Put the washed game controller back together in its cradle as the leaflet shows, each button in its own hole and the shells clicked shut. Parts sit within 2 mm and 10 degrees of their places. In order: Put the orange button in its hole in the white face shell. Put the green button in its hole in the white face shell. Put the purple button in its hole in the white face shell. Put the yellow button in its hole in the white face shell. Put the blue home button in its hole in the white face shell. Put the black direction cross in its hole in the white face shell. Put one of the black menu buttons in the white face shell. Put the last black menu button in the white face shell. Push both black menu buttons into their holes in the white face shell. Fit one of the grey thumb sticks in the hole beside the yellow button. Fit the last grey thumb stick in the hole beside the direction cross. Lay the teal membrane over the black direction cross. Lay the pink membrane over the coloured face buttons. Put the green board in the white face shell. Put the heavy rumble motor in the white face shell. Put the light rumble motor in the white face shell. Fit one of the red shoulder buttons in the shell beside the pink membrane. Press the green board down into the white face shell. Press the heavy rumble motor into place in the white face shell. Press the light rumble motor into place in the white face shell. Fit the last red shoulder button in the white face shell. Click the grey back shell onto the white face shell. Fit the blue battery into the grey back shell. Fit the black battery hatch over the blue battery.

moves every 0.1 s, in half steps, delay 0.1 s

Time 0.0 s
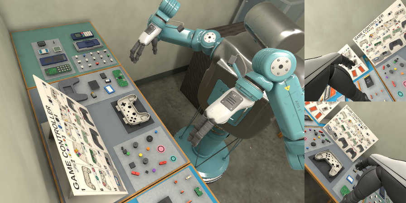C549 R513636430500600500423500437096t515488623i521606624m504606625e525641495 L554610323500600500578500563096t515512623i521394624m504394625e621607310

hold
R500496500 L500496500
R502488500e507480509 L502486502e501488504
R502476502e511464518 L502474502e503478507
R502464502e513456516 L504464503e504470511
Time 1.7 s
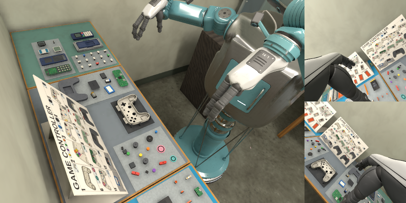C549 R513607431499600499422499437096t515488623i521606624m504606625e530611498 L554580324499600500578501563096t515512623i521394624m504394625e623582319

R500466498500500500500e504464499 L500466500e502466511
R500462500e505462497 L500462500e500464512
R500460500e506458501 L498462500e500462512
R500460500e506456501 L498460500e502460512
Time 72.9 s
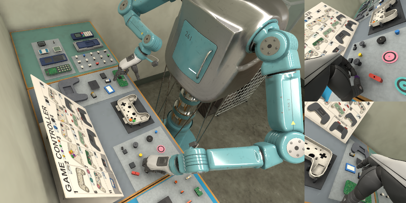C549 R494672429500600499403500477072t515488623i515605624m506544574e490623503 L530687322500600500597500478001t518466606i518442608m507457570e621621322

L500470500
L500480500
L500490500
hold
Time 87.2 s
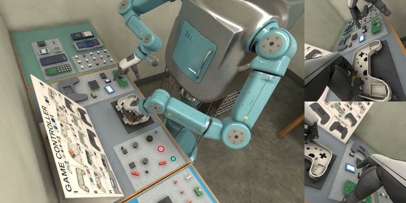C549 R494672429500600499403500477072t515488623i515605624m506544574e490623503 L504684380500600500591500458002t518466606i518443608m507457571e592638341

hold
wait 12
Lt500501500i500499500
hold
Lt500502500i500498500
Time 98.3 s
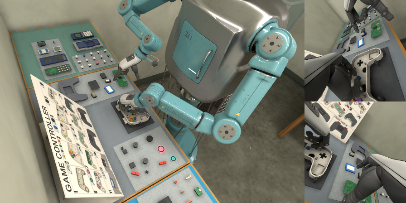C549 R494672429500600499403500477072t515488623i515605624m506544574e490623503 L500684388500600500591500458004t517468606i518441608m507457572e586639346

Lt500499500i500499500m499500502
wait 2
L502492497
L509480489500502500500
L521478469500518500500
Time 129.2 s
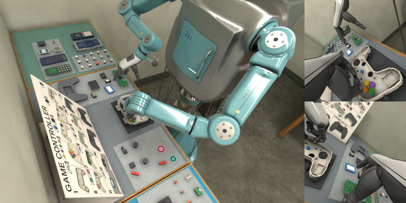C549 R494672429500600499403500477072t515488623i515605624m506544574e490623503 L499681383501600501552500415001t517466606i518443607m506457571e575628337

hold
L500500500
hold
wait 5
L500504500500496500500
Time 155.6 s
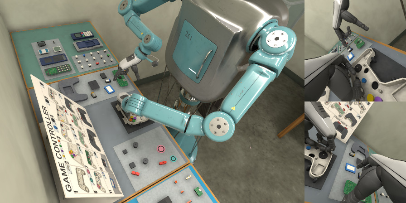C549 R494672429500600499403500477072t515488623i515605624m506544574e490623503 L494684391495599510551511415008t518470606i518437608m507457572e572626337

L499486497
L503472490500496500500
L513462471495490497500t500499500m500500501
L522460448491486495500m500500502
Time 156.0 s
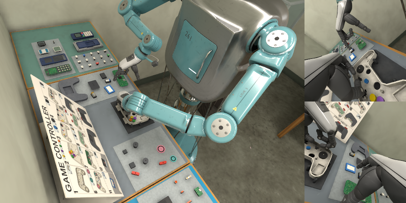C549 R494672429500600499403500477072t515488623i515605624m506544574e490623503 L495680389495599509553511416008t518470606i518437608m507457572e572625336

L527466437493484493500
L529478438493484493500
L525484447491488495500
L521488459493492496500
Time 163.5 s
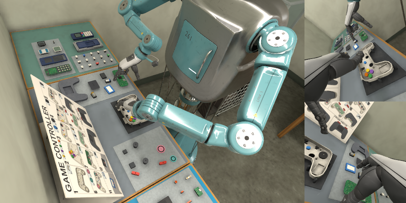C549 R494672429500600499403500477072t515488623i515605624m506544574e490623503 L504672370500600500566500425034t569411583i523360601m504362615e583618323

Lt495501503i503506506m500514509
Lt495510512i503515514m500569516
Lt488517517i502526520m501602482
Lt479518515i502521514m501583447
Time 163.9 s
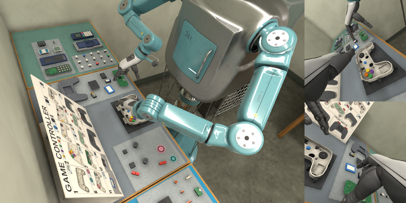C549 R494672429500600499403500477072t515488623i515605624m506544574e490623503 L504672370500600500566500425015t556401579i528364605m504378622e583618323

Lt481515509
Lt487507502i500509504
Lt496503500m500501493
Lt500503501m500499494
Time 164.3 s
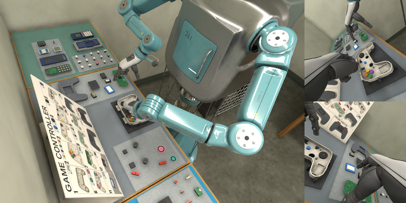C549 R494672429500600499403500477072t515488623i515605624m506544574e490623503 L504672370500600500566500425000t534420594i529386619m505461570e583618323

L499500502t500502501m500499495
L495508511505508503500t500502501
L494516522510516506500
L495526527514522508500
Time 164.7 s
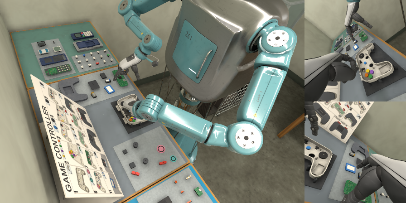C549 R494672429500600499403500477072t515488623i515605624m506544574e490623503 L503673371499600501564502423000t533422594i529390621m506460565e583618324

L495534527513524510500
L496532518507516507500
L497526510
L498518503
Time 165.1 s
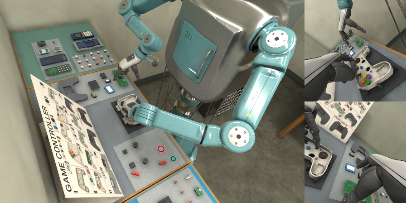C549 R494672429500600499403500477072t515488623i515605624m506544574e490623503 L502679377494599510551512415000t533422594i529390621m506460564e581622328

L499512502
L500506500
hold
hold
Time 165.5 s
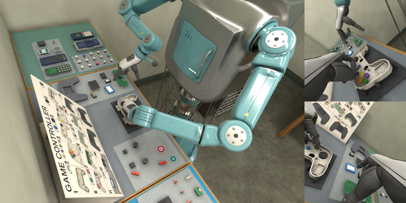C549 R494672429500600499403500477072t515488623i515605624m506544574e490623503 L502682377494599510551512415000t533422594i529390621m506460564e581624329

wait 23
L500504500
L498506499
L498508499
L498508499
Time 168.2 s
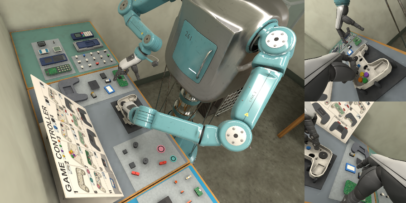C549 R494672429500600499403500477072t515488623i515605624m506544574e490623503 L502683377494599510551512415000t533422594i529390621m506460564e581624329

L498506499
L498504496
L498504496
L499504497
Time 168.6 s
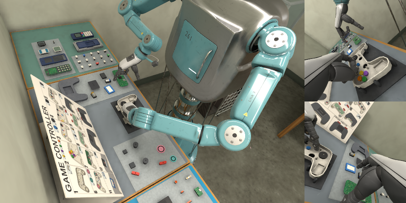C549 R494672429500600499403500477072t515488623i515605624m506544574e490623503 L501684377494599510551512415000t533422594i529390621m506460564e581624330

L499502497
L498502496
hold
hold
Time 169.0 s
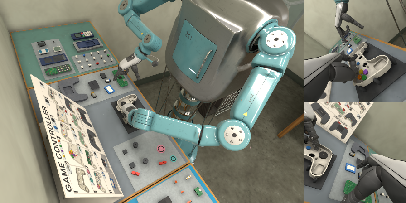C549 R494672429500600499403500477072t515488623i515605624m506544574e490623503 L501685376494599510551512415000t533422594i529390621m506460564e580624330

L500502500
L502502501e498496496
L503502502i499501500
hold
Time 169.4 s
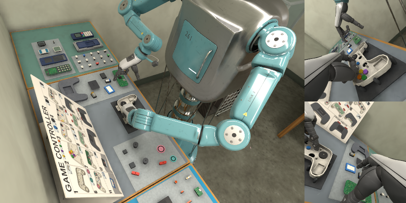C549 R494672429500600499403500477072t515488623i515605624m506544574e490623503 L501685376494599510551512415000t533422594i529390621m506460564e580624330

L502502504i499501501
L502502504
L502500504
L503498502
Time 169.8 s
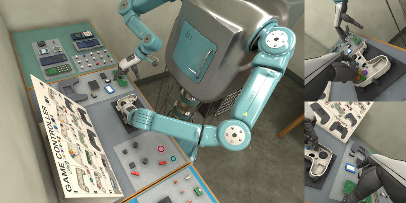C549 R494672429500600499403500477072t515488623i515605624m506544574e490623503 L501685377494599510551512415000t533422594i528390622m506460564e581624330

L503498502
L503494499
L503482490i500500499
L505472477
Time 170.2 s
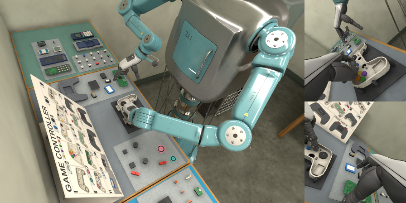C549 R494672429500600499403500477072t515488623i515605624m506544574e490623503 L502684377494599510551512415000t533422594i528391622m506460564e581624329

L507480462
L509494451i501499500
L507500458
L505502473
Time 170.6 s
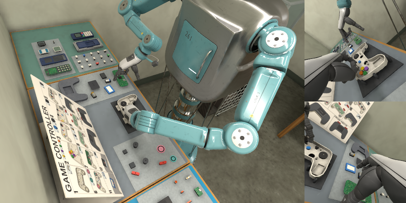C549 R494672429500600499403500477072t515488623i515605624m506544574e490623503 L504680370494599510551512415000t533422594i528390621m506460564e584621326

L503500488
L500500496
hold
hold
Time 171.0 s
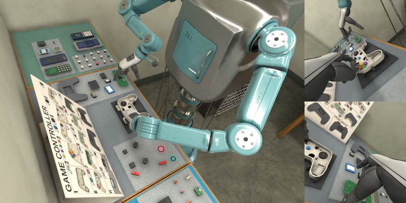C549 R494672429500600499403500477072t515488623i515605624m506544574e490623503 L504681366494599510551512415000t533422594i529390621m506460564e585621325

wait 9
L501506503
L502512504
L501510503
L500506500
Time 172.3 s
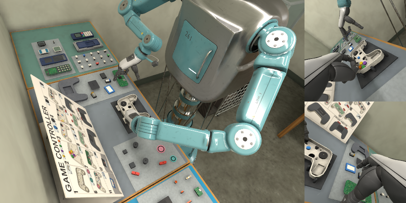C549 R494672429500600499403500477072t515488623i515605624m506544574e490623503 L504682366494599510551512415000t533422594i529390621m506460564e585621325

L500504500
hold
hold
hold
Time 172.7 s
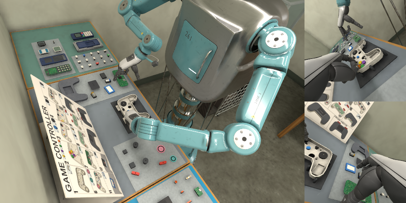C549 R494672429500600499403500477072t515488623i515605624m506544574e490623503 L504683366494599510551512415000t533422594i529390621m506460564e585622326

L499502502
L496502502
L495500504
L495500504
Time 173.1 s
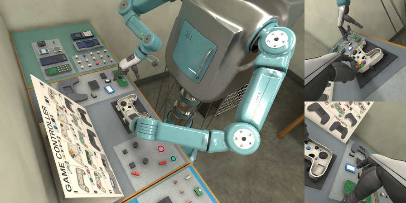C549 R494672429500600499403500477072t515488623i515605624m506544574e490623503 L504683367494599510551512415000t533422594i529390621m506460564e585622326

L497500505
L498500503
Li499501500
hold
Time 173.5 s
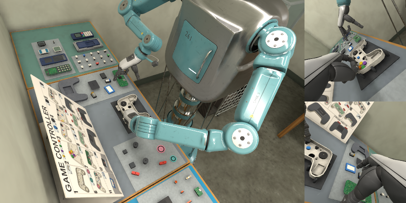C549 R494672429500600499403500477072t515488623i515605624m506544574e490623503 L503683368494599510551512415000t533422594i529390621m506460564e584622327

hold
hold
hold
hold
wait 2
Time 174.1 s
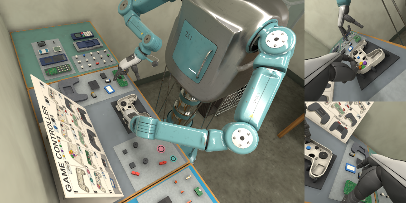C549 R494672429500600499403500477072t515488623i515605624m506544574e490623503 L503683368494599510551512415000t533422594i528391621m506460564e584622327

Li501500500
hold
hold
L502502501i500499500
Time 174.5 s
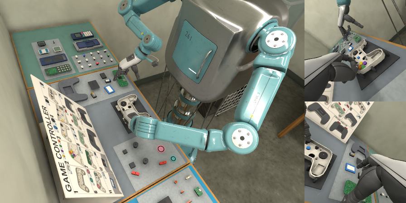C549 R494672429500600499403500477072t515488623i515605624m506544574e490623503 L503683368494599510551512415000t533422594i529391621m506460564e584622327

hold
L503502502
L503500502
L503502502
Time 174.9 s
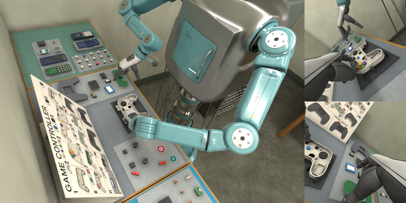C549 R494672429500600499403500477072t515488623i515605624m506544574e490623503 L504683368494599510551512415000t533422594i529389621m506460564e584622327

L501502503i500501501
L500502504
hold
L498500503
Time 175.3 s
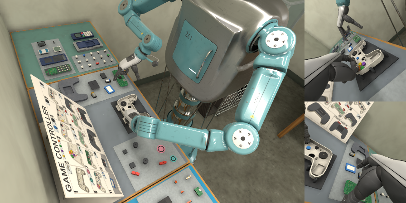C549 R494672429500600499403500477072t515488623i515605624m506544574e490623503 L504683368494599510551512415000t533422594i529389622m506460564e584622327

L500500500i499501500
L503502499500500500500i499501500
hold
L503502499i500500499
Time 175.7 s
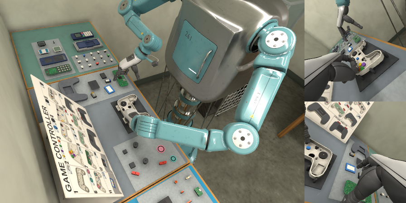C549 R494672429500600499403500477072t515488623i515605624m506544574e490623503 L504683369494599511551512415000t533422594i529390622m506460564e585623327

L503502502
L505502503
L505502503
L503502502i500500501
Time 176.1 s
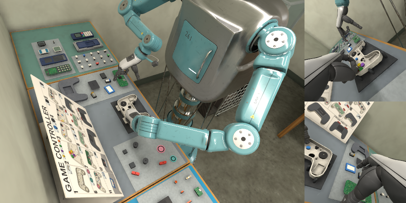C549 R494672429500600499403500477072t515488623i515605624m506544574e490623503 L505684369494599511551512415000t533422594i529390621m506460564e585623326

hold
L498500499
L497500498
L497502498
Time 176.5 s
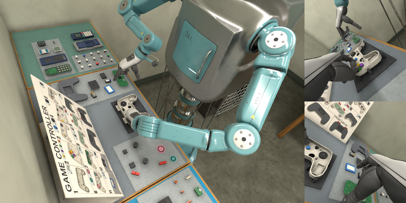C549 R494672429500600499403500477072t515488623i515605624m506544574e490623503 L506684369494599510551512415000t533422594i529390622m506460564e586623326

hold
Li500500499
L501500498
L503502499
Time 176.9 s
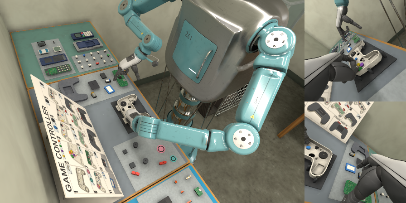C549 R494672429500600499403500477072t515488623i515605624m506544574e490623503 L505684369494599511551512415000t533422594i529390621m506460564e585623327

L503502502i499501500
L503502502i499502501
L503502502i500501501
L503502502i500502501
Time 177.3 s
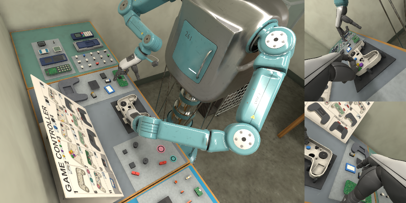C549 R494672429500600499403500477072t515488623i515605624m506544574e490623503 L506684369494599511551512415000t533422594i529390621m506460564e586623326

L503500502i500500501
L502496501
L502492501i500499500
L500492500
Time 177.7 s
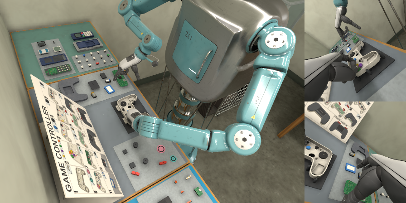C549 R494672429500600499403500477072t515488623i515605624m506544574e490623503 L506684369494599510551512415000t533422594i529390622m506460564e586623326

L497486498
L491480495
L488484493
L485494493
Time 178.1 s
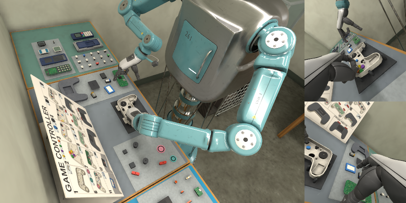C549 R494672429500600499403500477072t515488623i515605624m506544574e490623503 L506681369494599510551512415000t533422594i529390622m506460564e586622325

L490500497
hold
L500500500
hold
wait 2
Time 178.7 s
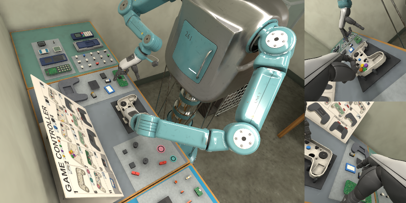C549 R494672429500600499403500477072t515488623i515605624m506544574e490623503 L504680368494599510551512415000t533422594i529390622m506460564e584622326

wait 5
L501504498509500505500
L500508496515500509500
L503512495512500507500
L501510498
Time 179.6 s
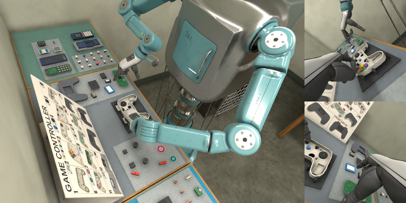C549 R494672429500600499403500477072t515488623i515605624m506544574e490623503 L504681368490598517550520416000t533422594i529390622m506460564e586623327

L498508499
L498508499
L498508499
hold
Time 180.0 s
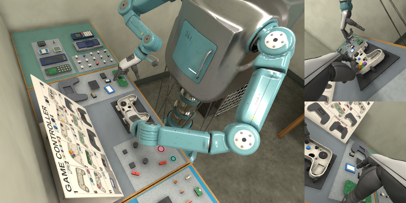C549 R494672429500600499403500477072t515488623i515605624m506544574e490623503 L504683367489598518550521416000t533422594i529390622m506460564e586624327

L500504500
Le498494496
L502502501
L503500499
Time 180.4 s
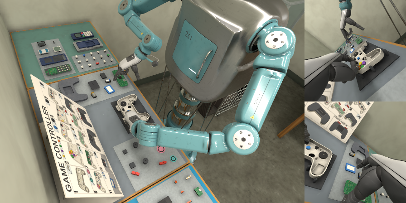C549 R494672429500600499403500477072t515488623i515605624m506544574e490623503 L504684367489598518550521416000t533422594i529390622m506460564e586624328

L505500503
hold
L502500504
hold
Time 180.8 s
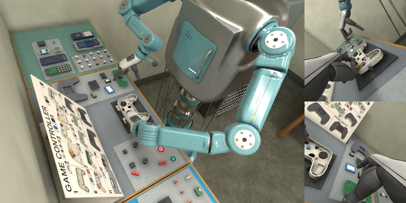C549 R494672429500600499403500477072t515488623i515605624m506544574e490623503 L504684368489598518550521416000t533422594i529390622m506460564e587624327

L500500504
L500500504
L501500505
L501500505
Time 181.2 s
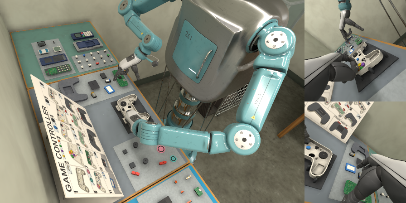C549 R494672429500600499403500477072t515488623i515605624m506544574e490623503 L504684369489598518550521416000t533422594i529390622m506460564e587624327

hold
L501500503
hold
hold
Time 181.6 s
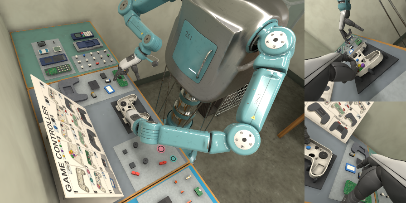C549 R494672429500600499403500477072t515488623i515605624m506544574e490623503 L505684370489598518550521416000t533422594i529390622m506460564e587624327

L501500498
L501498498
L503494499
L500492500
L496490500
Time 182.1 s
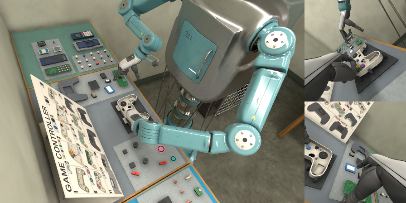C549 R494672429500600499403500477072t515488623i515605624m506544574e490623503 L505684369489598518550521416000t533422594i529390622m506460564e587624327

L491486499
L489490498
L491496499
L496500500
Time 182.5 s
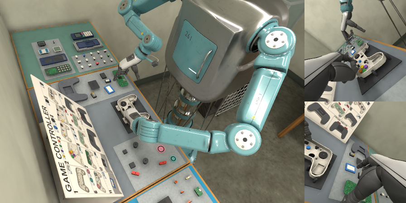C549 R494672429500600499403500477072t515488623i515605624m506544574e490623503 L503681369489598518550521416000t533422594i529390622m506460564e586623327

hold
hold
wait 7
L495502509502500501500
L491504515
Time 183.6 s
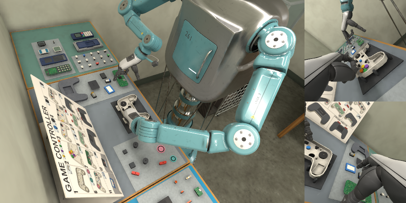C549 R494672429500600499403500477072t515488623i515605624m506544574e490623503 L503681369489598518550521416000t533422594i529390622m506460564e586623327

L487504518502500501500
L487504518
L487504518
L488506516
